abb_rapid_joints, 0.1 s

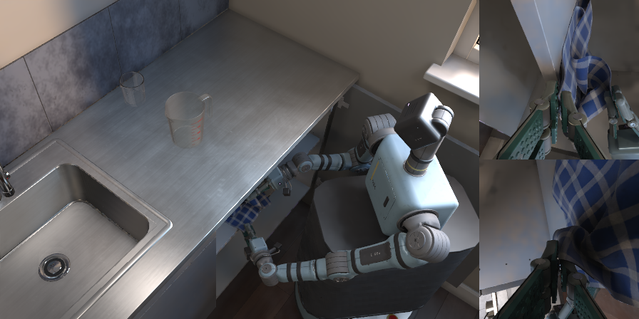R joints -10 18 119 30 -42 78, 455 -213 604, 87 27 -41, -39 -12 -91, 2. L joints 34 -13 33 71 -64 -17, 471 -116 532, 18 -94 -27, 5 -27 96, 2. Torso joints 63. Camera 675 782 2090, -11 -61 -78, -99 12 4
T_ROB_R: MoveAbsJ [-9.6,18.4,118.5,30.5,-42.5,78.2], vmax, fine, tool0;
T_ROB_R: g_MoveTo 1.7;
T_ROB_L: MoveAbsJ [34.1,-12.6,32.9,71.2,-64.0,-17.4], vmax, fine, tool0;
T_ROB_L: g_MoveTo 2.4;
Set_torso [63.4];

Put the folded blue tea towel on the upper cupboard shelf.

T_ROB_R: MoveAbsJ [-8.8,14.6,118.6,31.1,-44.3,73.3], vmax, fine, tool0;
T_ROB_R: g_MoveTo 0.0;
T_ROB_L: MoveAbsJ [34.2,-12.5,32.7,71.3,-64.0,-17.6], vmax, fine, tool0;
T_ROB_L: g_MoveTo 0.1;
